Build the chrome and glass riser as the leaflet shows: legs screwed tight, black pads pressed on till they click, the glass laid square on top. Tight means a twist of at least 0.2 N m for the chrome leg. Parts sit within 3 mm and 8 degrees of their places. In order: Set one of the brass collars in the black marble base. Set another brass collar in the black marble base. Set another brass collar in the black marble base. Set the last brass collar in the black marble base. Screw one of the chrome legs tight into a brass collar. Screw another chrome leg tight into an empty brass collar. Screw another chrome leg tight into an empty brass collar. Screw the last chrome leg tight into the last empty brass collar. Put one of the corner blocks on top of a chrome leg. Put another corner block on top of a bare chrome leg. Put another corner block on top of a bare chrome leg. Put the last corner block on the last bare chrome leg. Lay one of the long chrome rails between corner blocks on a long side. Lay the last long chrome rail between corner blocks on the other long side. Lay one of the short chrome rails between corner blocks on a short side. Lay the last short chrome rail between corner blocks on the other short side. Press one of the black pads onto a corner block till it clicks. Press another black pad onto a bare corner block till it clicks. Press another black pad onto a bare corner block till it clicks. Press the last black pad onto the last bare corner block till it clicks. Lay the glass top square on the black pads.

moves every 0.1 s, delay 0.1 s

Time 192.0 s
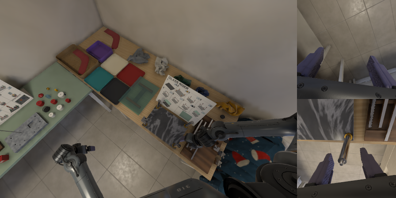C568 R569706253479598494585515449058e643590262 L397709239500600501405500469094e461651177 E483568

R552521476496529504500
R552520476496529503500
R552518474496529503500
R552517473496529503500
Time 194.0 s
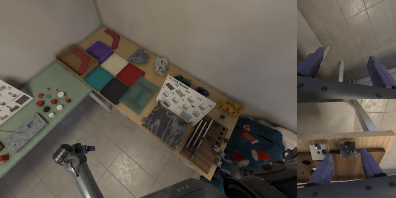C568 R643739216470594516454500411058e642611235 L397709239500600501405500469094e461651176 E483568

R489521502
R492521502
R495517502
R496513501
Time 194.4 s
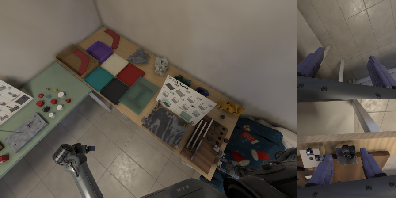C568 R640747217470594515453499412058e639617232 L397709239500600501405500469094e461651176 E483568

R498507501
hold
hold
R500500500500500500470
hold
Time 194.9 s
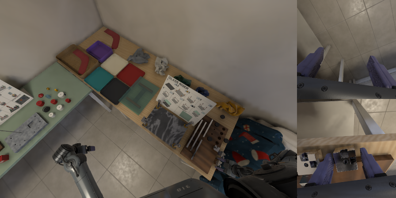C568 R639750217470594515453499412058e636620231 L397709239500600501405500469094e461651176 E483568

hold
hold
hold
hold
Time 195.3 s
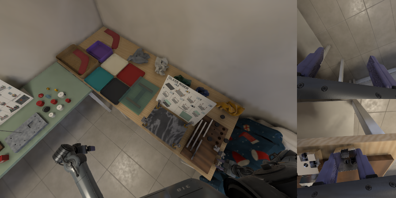C568 R638751217470594515453499412040e636620231 L397709239500600501405500469094e461651176 E483568

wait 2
R498489501
R494478504500500499500
R482474513499501498500
R466476520498501497500e512469534
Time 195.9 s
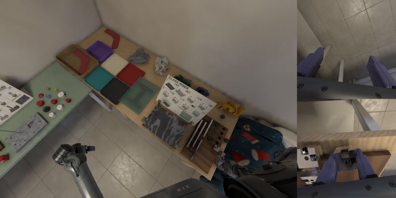C568 R637746217471595515453500412040e640615235 L397709239500600501405500469094e461651176 E483568

R454480524497501496500
R450482525497501496500
R449483526497501497500
R449484526497501497500
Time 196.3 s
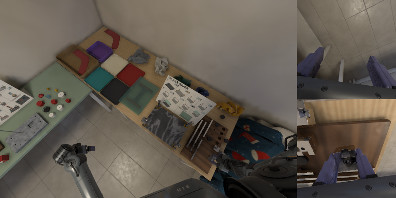C568 R619737227477597512451500413040e644603247 L397709239500600501405500469094e461651176 E483568

R449486527497501496500
R448487528497501496500
R450485531497501496500
R454484535497501496500
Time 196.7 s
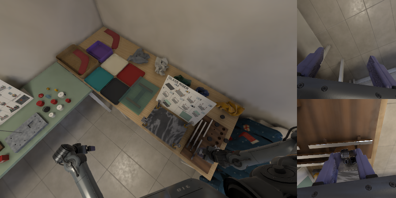C568 R594730241484598508450499414040e643599255 L397709239500600501405500469094e461651177 E483568

R459483540497501496500
R462482545498502496500e487504523
R466483548498502496500e484505526
R469484551497501496500e480508527
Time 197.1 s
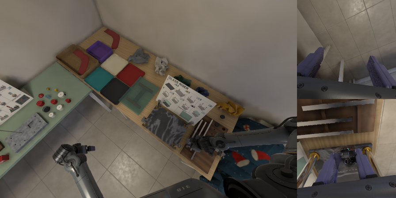C568 R578723256490599505448499415040e640599261 L397709239500600501405500469094e461651176 E483568

R469483551496501496500e475510529
R468482551497501495500e470511532
R465484549497501495500
R464487546497502495500
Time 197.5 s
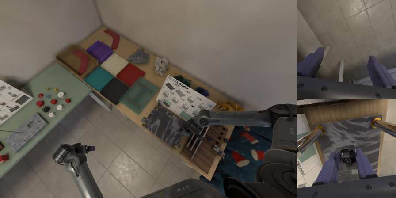C568 R564715279496600501447499415040e630603274 L397709239500600501405500469094e461651176 E483568

R464486545497502496500
R465484546497501496500
R467483547497501495500e453500530
R467483547497502495500e450497529
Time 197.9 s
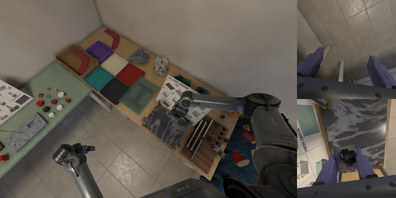C568 R548708299502600497445499417040e612607287 L397709239500600501405500469094e461651176 E483568

R466484547497502496500e446489530
R465485547497501496500e441479530
R467487547498501496500e437475526
R471491544498501496500e438481516
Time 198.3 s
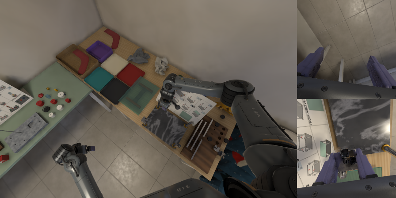C568 R533701320508599492443498418040e588602300 L397709239500600501405500469094e461651176 E483568

R482503529e455494506
R492513513e475505499
R499512503501500499500
hold
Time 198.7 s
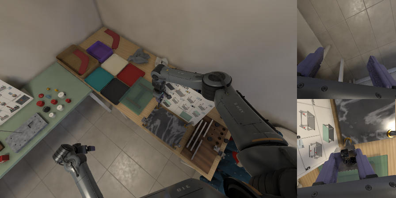C568 R525702333512599489442498419040e568599303 L397709239500600501405500469094e461651176 E483568

R500500501
hold
hold
R500502499500500501500
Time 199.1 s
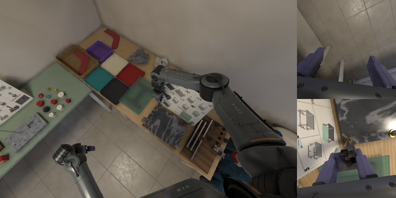C568 R524703333513599490442499419040e567599303 L397709239500600501405500469094e461651177 E483568

R500503499501500502500
R500503499
R500504500
R500504500
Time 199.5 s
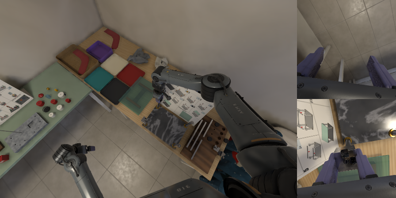C568 R524704333511599491442499419040e569600303 L397709239500600501405500469094e461651177 E483568

R500504499
R500504499
R500504500
R500504500
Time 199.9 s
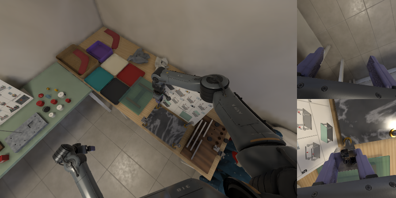C568 R524706333511599491442499419040e568601302 L397709239500600501405500469094e461651177 E483568

R500504500500500500516
R500503500
hold
R501500500
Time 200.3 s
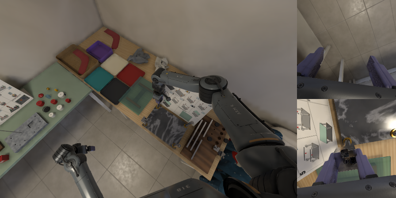C568 R524708333511599491442499419045e567602302 L397709239500600501405500469094e461651177 E483568

hold
hold
hold
R499487499
R501475497500500500505
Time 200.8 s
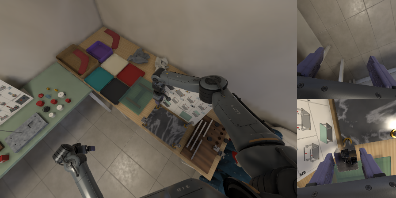C568 R525708333511599491442499419056e567602302 L397709239500600501405500469094e461651176 E483568

R513467489501500501500
R529468476501499501500e553478504
R543482466501499501500e560479498
R549499460500500501505e560490488
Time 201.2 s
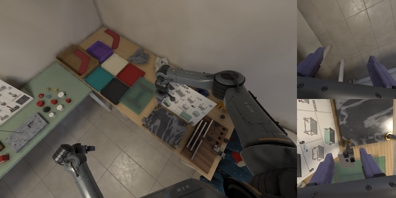C568 R530695327510599493443500418056e582595304 L397709239500600501405500469094e461651177 E483568

R551507457500500501497e558497481
R551508459e555497477
R550508461500500501500e553497473
R550508461500499502507e552496468
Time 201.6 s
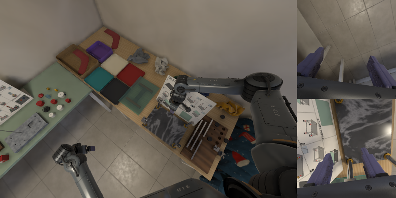C568 R552696310509599494443500418061e608592297 L397709239500600501405500469094e461651177 E483568

R548507460501499501500
R547507460501500501500
R549507461501500501500
R552508460501500501500
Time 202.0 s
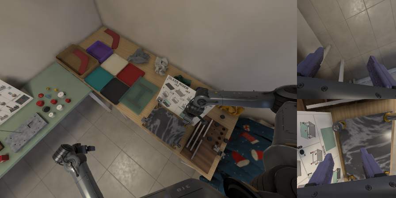C568 R574699293507600495444500417058e629589282 L397709239500600501405500469094e461651177 E483568

R551508458
R549509456501499502500
R547512459
R547515461
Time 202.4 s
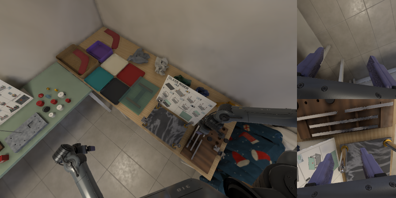C568 R596703274505600497444500417058e645581263 L397709239500600501405500469094e461651177 E483568

R547519463501500501500
R548523462
R548526462501499501500
R547528462502499502500
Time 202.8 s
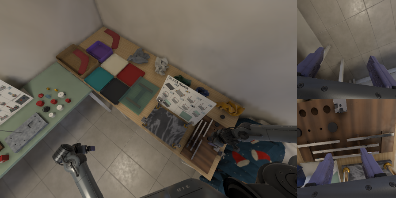C568 R617711257504600497444500417058e650576253 L397709239500600501405500469094e461651177 E483568

R548528460
R549527460501500501500
R545527463501500501500
R539527468501500501500e494532496
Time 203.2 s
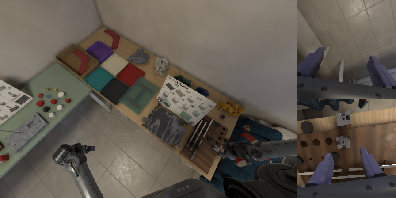C568 R641725238502600499445500416058e648585253 L397709239500600501405500469094e461651176 E483568

R525527480e492532497
R513524491e492528497
R503515500e494516500
R501505500
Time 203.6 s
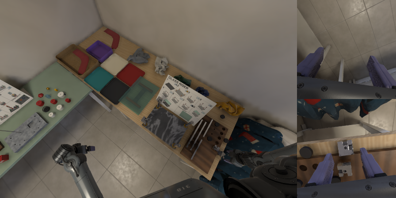C568 R650735230501600500445501416058e646595251 L397709239500600501405500469094e461651176 E483568

hold
hold
R496508503499501501500
R493517506
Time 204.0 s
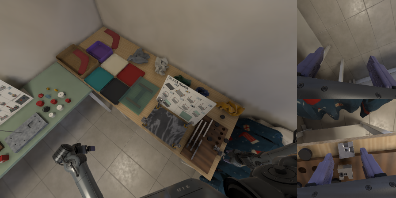C568 R651737230501600500445501416058e645596251 L397709239500600501405500469094e461651176 E483568

R493521506499501501500
R497521503
R500518501
R500514502
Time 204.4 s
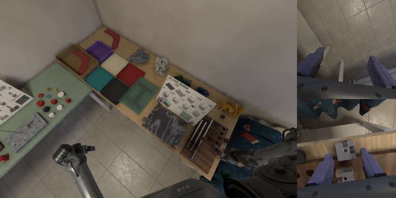C568 R649746232500600498444499417058e641606251 L397709239500600501405500469094e461651176 E483568

R500508502
hold
hold
R500500500500500500470
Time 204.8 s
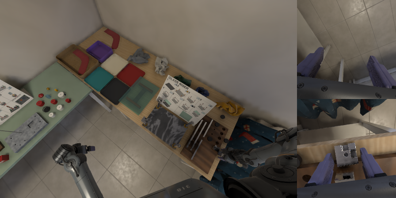C568 R649749233500600498444499417058e640608251 L397709239500600501405500469094e461651176 E483568

R499500501
hold
hold
hold
hold
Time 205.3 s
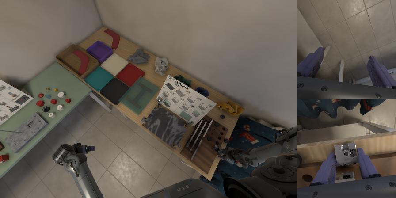C568 R648749233500600498444499417040e640608251 L397709239500600501405500469094e461651176 E483568

hold
hold
R500488502
R498474504500502500500
R493460509497511499500
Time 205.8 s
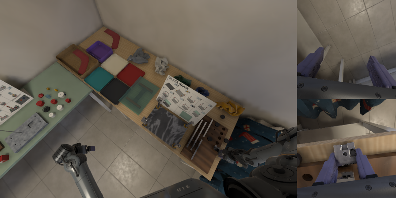C568 R648747233500600498444499417040e641606252 L397709239500600501405500469094e461651176 E483568

R482453515493521499500
R470458525491527499500
R461467533489529499500
R457473539489530499500
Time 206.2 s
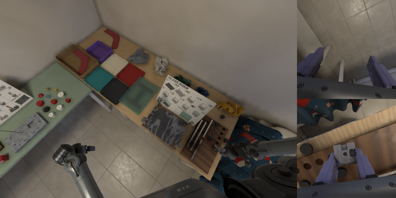C568 R641729240500600491424494436040e648586253 L397709239500600501405500469094e461651176 E483568

R457475541490530498500
R459476542490529498500
R459477543489529499500
R458476543489529499500
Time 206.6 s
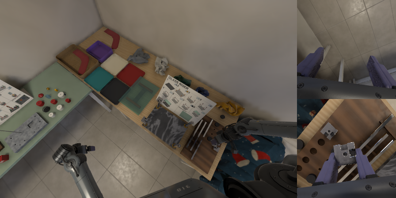C568 R623717258495597476403489477040e648581257 L397709239500600501405500469094e461651176 E483568

R456474542490529498500e489507520
R455474540490529498500e487505523
R454475540490529499500e486508522
R455478539490529498500e485511520
